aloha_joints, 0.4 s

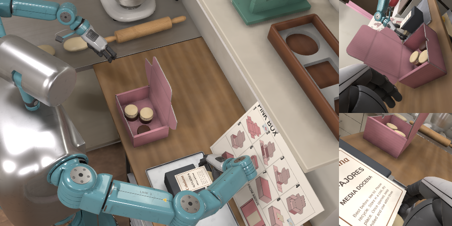R joints 76 45 -89 59 122 -72 -70, 493 -295 934, -24 -1 -97, 21 98 -7, 72, tips 15 3 125, 21 90 125, 4 90 125. L joints 68 88 -72 123 107 -38 -50, 408 291 1061, 30 -6 -95, -35 92 -17, 36, tips 15 -21 124, 21 -72 125, 4 -72 125. Torso joints 380. Base. Camera -64 -740 2353, 35 44 -83, 83 -55 6
[1.180, 1.533, -1.264, 2.144, 1.864, -0.659, -0.874, 0.38, 0.015, -0.021, 0.124, 0.021, -0.072, 0.125, 0.004, -0.072, 0.125, 1.332, 0.791, -1.551, 1.028, 2.133, -1.264, -1.224, 0.75, 0.015, 0.003, 0.125, 0.021, 0.090, 0.125, 0.004, 0.090, 0.125, 0.380, 0.000, 0.000, 0.000]

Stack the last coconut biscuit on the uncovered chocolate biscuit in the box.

[1.181, 1.533, -1.264, 2.144, 1.864, -0.659, -0.873, 0.38, 0.015, -0.021, 0.124, 0.022, -0.073, 0.126, 0.004, -0.073, 0.125, 1.332, 0.790, -1.553, 1.027, 2.132, -1.264, -1.223, 0.62, 0.015, 0.008, 0.125, 0.021, 0.082, 0.125, 0.004, 0.082, 0.125, 0.380, 0.000, 0.000, 0.000]
